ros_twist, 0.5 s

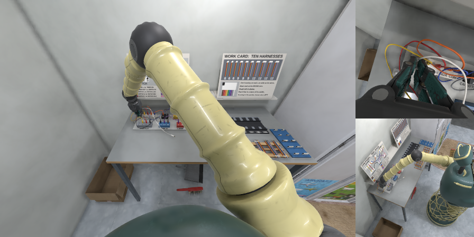R 932 29 63, 30 -10 -95, -32 -95 0, 8. Base. Head -18 40. Camera 131 -27 639, 73 -24 -64, -31 -95 0

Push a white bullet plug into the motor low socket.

twist: {linear: {x: 0.000, y: 0.000, z: -0.024}, angular: {x: 0.00, y: -0.01, z: 0.00}}
gripper: {position: 0.000}
cmd_vel: {linear: {x: 0.000, y: 0.000}, angular: {z: 0.000}}
head: {pan: 0.00, tilt: 0.00}
